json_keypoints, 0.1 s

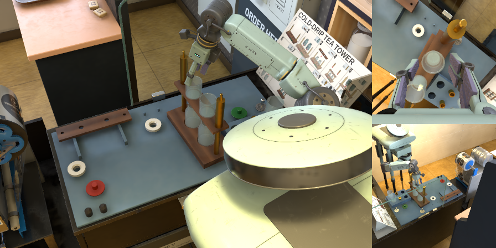R 694 -161 258, 23 12 -97, 46 -89 0, 63. Base. Camera -127 382 1111, 57 -35 -74, -53 -85 0
{"arm": {"points": [666.3, -174.7, 373.7, 674.7, -123.9, 257.6, 712.5, -197.8, 257.7]}, "base": [0.0, 0.0, 0.000]}

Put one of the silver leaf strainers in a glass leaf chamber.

{"arm": {"points": [661.7, -204.9, 393.7, 670.1, -154.0, 277.6, 707.9, -228.0, 277.7]}, "base": [-0.2, 0.0, 0.000]}
